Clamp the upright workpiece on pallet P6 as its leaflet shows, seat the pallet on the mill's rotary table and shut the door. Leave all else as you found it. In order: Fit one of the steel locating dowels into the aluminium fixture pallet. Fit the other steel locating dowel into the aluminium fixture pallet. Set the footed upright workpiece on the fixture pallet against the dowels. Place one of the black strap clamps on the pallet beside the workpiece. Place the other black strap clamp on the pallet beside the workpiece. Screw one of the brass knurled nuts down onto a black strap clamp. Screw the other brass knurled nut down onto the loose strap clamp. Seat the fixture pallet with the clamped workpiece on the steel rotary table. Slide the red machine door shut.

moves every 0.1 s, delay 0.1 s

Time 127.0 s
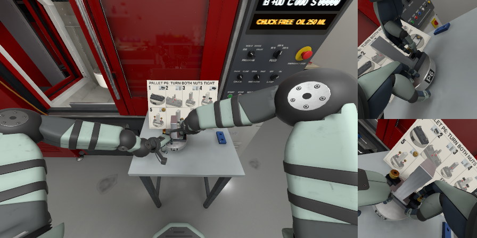C543 R502620350485599500499500600018t513515604i514556604m505536562r491533555e550527291 L486634338517598512455518412026t513487604i513433605m505463562r492466555e412549295 E500543

R514502509i499508501
R517501503i498508501
R517501497i498504500 Li500510500
R513500491i498499500
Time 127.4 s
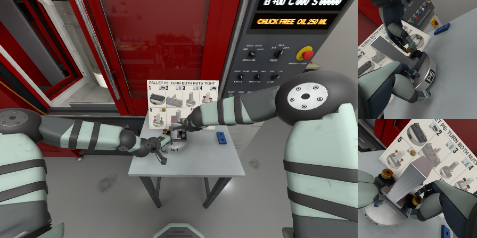C543 R506620353485599499499500600024t513516604i514567606m505536562r491533555e553528292 L486634338517598512455518412026t513487604i513434605m505463562r492466555e412549295 E500543

R508500488i498496499
R501500486i499493499
R494501486i501492499
R487501490i501493500 Li501508500
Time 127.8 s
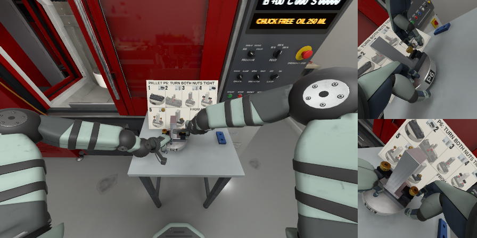C543 R509620349485599500499500600024t513515604i511569605m505536562r491533555e555526290 L486633338516598512455518412025t513487604i512435605m505463562r492466555e411549295 E500543

R481501496i502493500
R479500505i502495500
R485502513
R495503517i501503501 Li502509500
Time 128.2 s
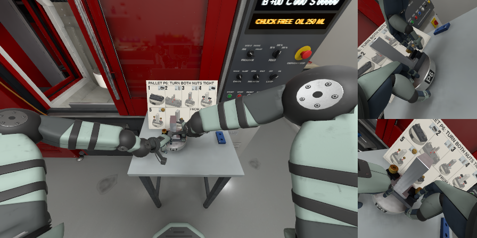C543 R504620347485599500500500600019t513515604i513558604m505536562r491533555e550526291 L486634338516598512455518412026t513487604i512434605m505463562r492466555e411549296 E500543

R504503517i500506501
R511503514i499508501 Li501510500
R514502511i498508501
R514501511i498508501
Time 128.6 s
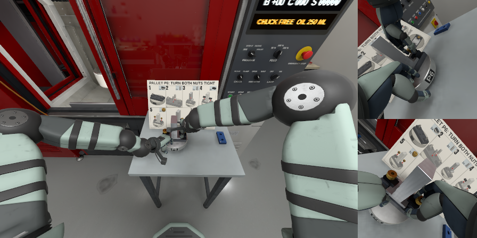C543 R503620352485599499498500600019t513515604i515559605m505536562r491533555e551528292 L486634338517598512455518412026t513487604i513433606m505463562r492466555e412549295 E500543

R510501511 Li500510499
R504500508i499500500
Ri500498499
Ri500497499
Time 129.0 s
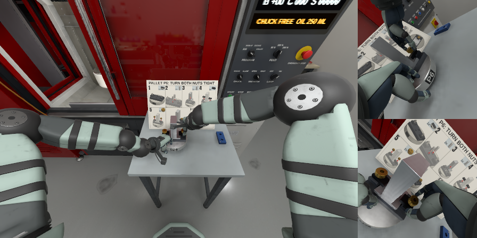C543 R506621356485599499499501600023t513516604i513567606m505536562r491533555e552529293 L486633338517598512455518412025t513487604i512435605m505463562r492466555e411549295 E500543

hold
Ri500499500
hold
R500500500
R499500495
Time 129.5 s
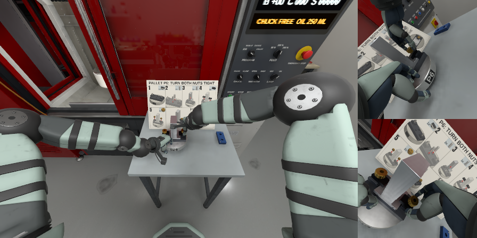C543 R506621356485599499499500600022t513515604i513564605m505536562r491533555e552529293 L486633338517598512455518412026t513487604i513435605m505463562r492466555e411549295 E500543

R499499490 Li501508499
R504500490
R508500492
R509501490i500495500
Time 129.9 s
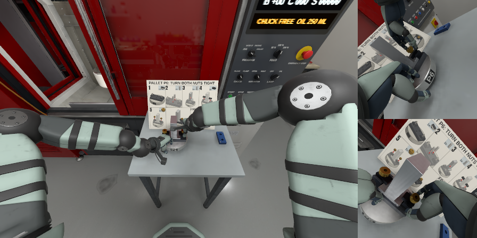C543 R507620353485599500499500600024t513515604i512569605m505536562r491533555e553528291 L486634338517598512455518412026t513487604i513435605m505463562r492466555e412549295 E500543

R506500487i501493500e508497498
R501501485i501491500 Li501508500
R494501485i502489499 Li501508501
R486501488i502489499
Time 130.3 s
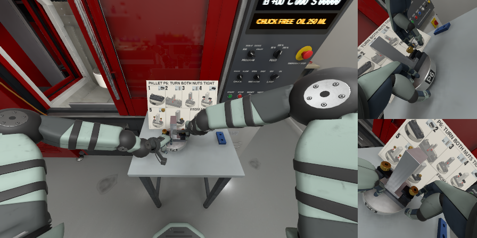C543 R509621348486599500500500600024t513515604i511567605m505536562r491533555e555526290 L486634338516598512455518412025t513487604i513435605m505463562r492466555e411549294 E500543

R481500496500499500500i502493499 Li501507501
R482501506
R488502513
R497502516i500504501
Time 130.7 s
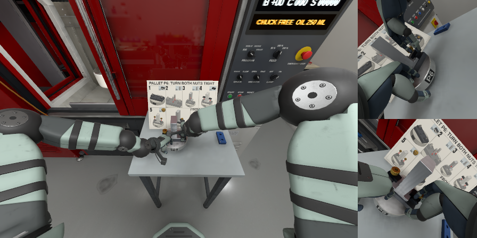C543 R503620348486599500499500600018t513515604i514557604m505536562r491533555e551526291 L486634338517598512455518412026t513487604i513433606m505463562r492466555e412549295 E500543

R505502515i500506501
R510501511i499507501 Li500509499
R514500508i499508501
R517501503i498507501 Li500510499
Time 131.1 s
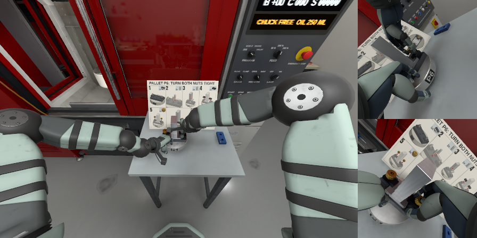C543 R503621352485599499498500600020t513516604i515561605m505536562r491533555e551528292 L486634338517598512455518413026t513487604i513434606m505463562r492466555e412549295 E500543

R518501497i498503500
R512500490i498498500
R506500487i498495500
R499500485i499494500 Li501508500
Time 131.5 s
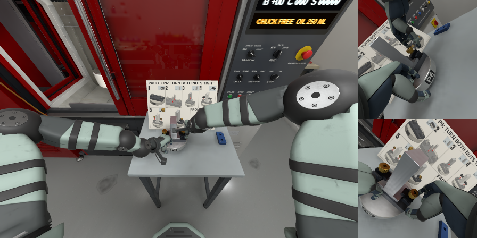C543 R508621351485599500499500600025t513515604i512571606m505536562r491533555e554527291 L486634338516598512455518412025t513487604i512435605m505463562r492466555e411549295 E500543

R494501485i501492499
R487500490i502492499 Li501508500
R481500496500499500500i502492499
R480500505 Li502508500
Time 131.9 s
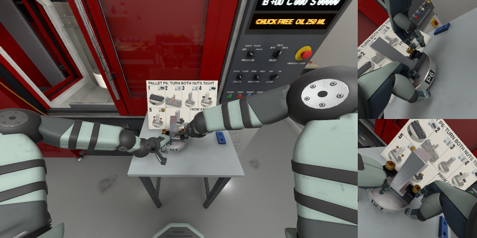C543 R506621346486599500500500600021t513515604i512561605m505536562r491533555e553526290 L485634338516598512455518412026t513487604i512435605m505463562r492466555e411549295 E500543

R486502513
R495502516i501503501
R504502516i500506501
R511502513i499508501
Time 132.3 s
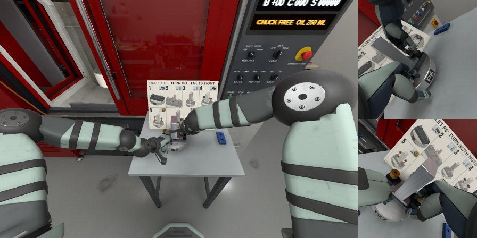C543 R502621350486599500498500600018t513515604i514556604m505536562r491533555e550527292 L486634338517598512455518412026t513487604i513434606m505463562r492466555e412549295 E500543

R515501509i499509501
R517501503i498508501
R518501497 Li500510499
R513501491i498498500
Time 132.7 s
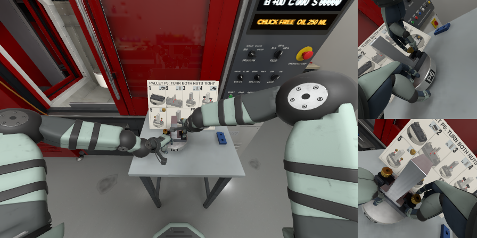C543 R507621353486599500498500600025t513516604i514570606m505536562r491533555e553528292 L486634338517598512455518413026t513487604i513434605m505463562r492466555e412549295 E500543

R507500488i498494500
R500500486i499493500
R494500485i501492500
R486500490i502492499 Li501507499
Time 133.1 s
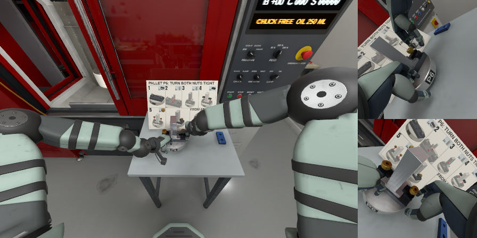C543 R509621348486599500499500600025t513515604i511569606m505536562r491533555e554526290 L486634338516598512455518412025t513487604i512435605m505463562r492466555e411549295 E500543

R481500496i502492499 Li501507500
R480501505i502495499
R487502513i501501500
R495503516
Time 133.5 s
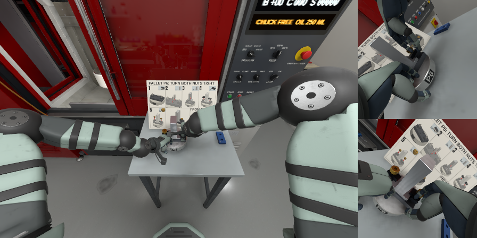C543 R503621348486599500499500600018t513515604i513557604m505536562r491533555e550526291 L486634338516598512455518412027t513487604i512433605m505463562r492466555e412549296 E500543

R504502516i500506501 Li501510500
R510501513i499507501
R514501511i499508501 Li501510500
R514501511i498508501
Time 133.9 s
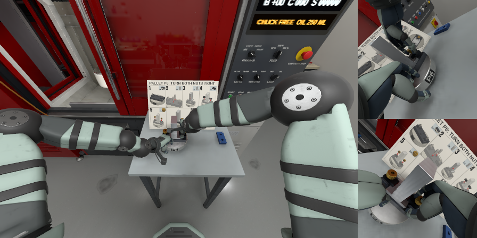C543 R503621352485599500498500600020t513516604i515560605m505536562r491533555e550528292 L486634338517598512455518413026t513487604i513433605m505463562r492466555e412549295 E500543

R511501511
R504500507i498500500 Li500510499
R501500503i500498500
Ri500497500
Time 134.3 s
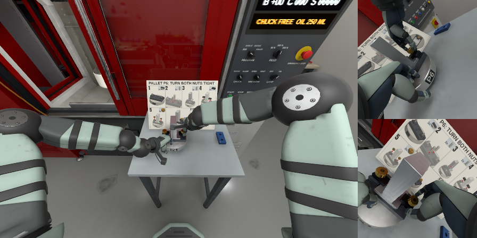C543 R506621356486599499499500600023t513515604i512566606m505536562r491533555e551529293 L486634338516598512455518412025t513487604i513435605m505463562r492466555e411549295 E500543

hold
Li501509500
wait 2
Li501509500
hold
R499501501
hold
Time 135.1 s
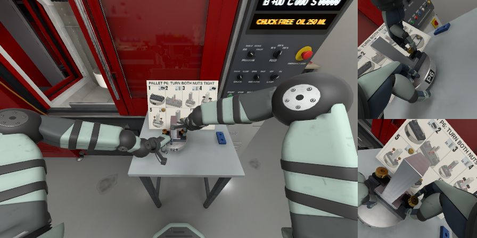C543 R506621356486599500499500600022t513515604i512564606m505536562r491533555e552529293 L486634338517598512455518412026t513487604i513434606m505463562r492466555e412549295 E500543

R500500500
hold
hold
R500501496 Li501509499
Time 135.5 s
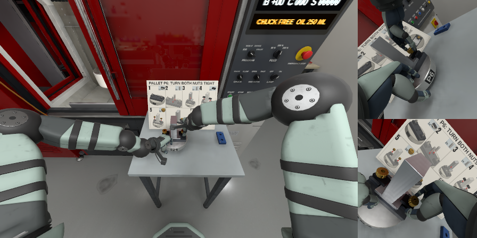C543 R506621356486599500499500600022t513515604i512564606m505536562r491533555e552529293 L486634338517598512455518412026t513487604i513434606m505463562r492466555e412549295 E500543

R500501492
R503500491
R508500491
R509501489i501495499
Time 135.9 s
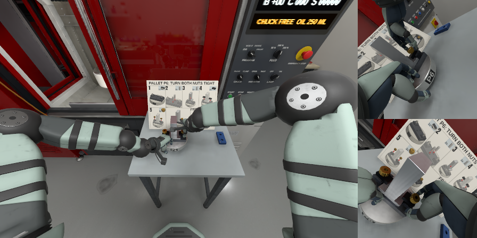C543 R506621353486599500499500600024t513515604i512569606m505536562r491533555e552528292 L486634338517598512455518412025t513487604i513435605m505463562r492466555e412549295 E500543

R507501487i501493499
R501501485i501491499 Li500508500
R494500484i501489499
R485500488i502489499 Li501507500
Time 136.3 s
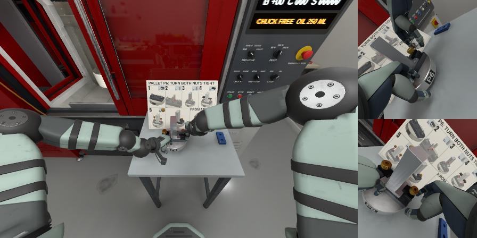C543 R509621348486599500500500600024t513515604i511568605m505536562r491533555e554526290 L486634338516598512455518412025t513487604i512435605m505463562r492466555e411549294 E500543

R480500495i502493500
R482502505
R489502514i500502501
R497501517i500505501e501509508 Li501509500
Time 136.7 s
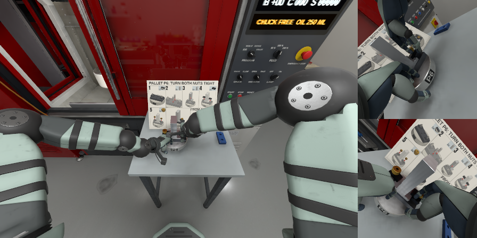C543 R503621347486599500499500600018t513515604i513557604m505536562r491533555e550526290 L486634338517598512455518412026t513487604i513434605m505463562r492466555e412549295 E500543

R504501516i499507501e506508507
R510501512i499506500e508505504
R514500508i499505500e510501501
R517500502500500500500i499504500e512498499
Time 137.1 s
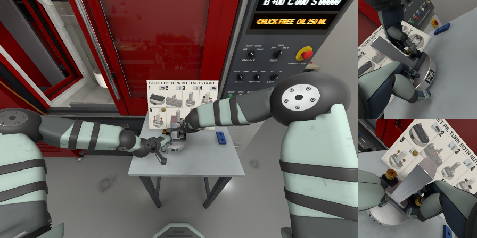C543 R504621353486599500498500600022t513516604i514564605m505536562r491533555e551529293 L486634338517598512455518412026t513487604i513434605m505463562r492466555e412549295 E500543

R516501496i498501500 Li500510500
R512500490i499498500
R506500487i499496500
R500500484i500494500 Li501508500
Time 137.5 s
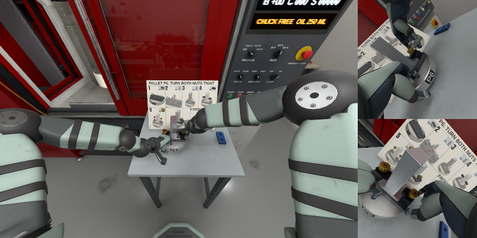C543 R509621351486599500498500600025t513515604i511569605m505536562r491533555e555528292 L486634338517598512455518412025t513487604i512435606m505463562r492466555e411549295 E500543

R493500484i501493500
R485500489i502493499
R480501497
R481501506
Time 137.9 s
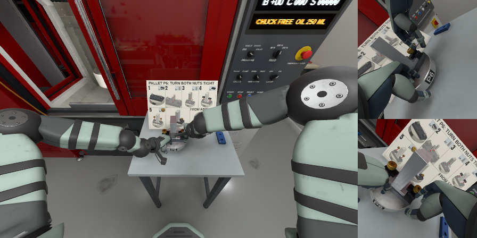C543 R506621346486599500499500600021t513515604i512561605m505536562r491533555e553526290 L486634338516598512455518412026t513487604i512434606m505463562r492466555e411549295 E500543

R486502514
R495502518 Li501509499
R504502517i500504501 Li501509499
R511500513i500504501
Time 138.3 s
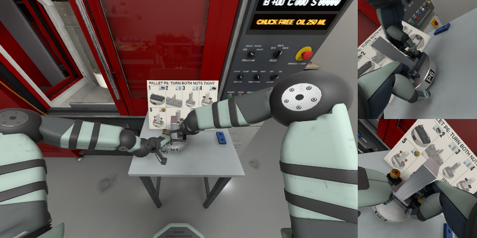C543 R502622351486599500498500600020t513515604i513560604m505536562r491533555e550528292 L486634338517598512455518412026t513487604i513434606m505463562r492466555e412549295 E500543

R514500509i500504501
R513500509i499505501
R511500510
R504500507i498500500
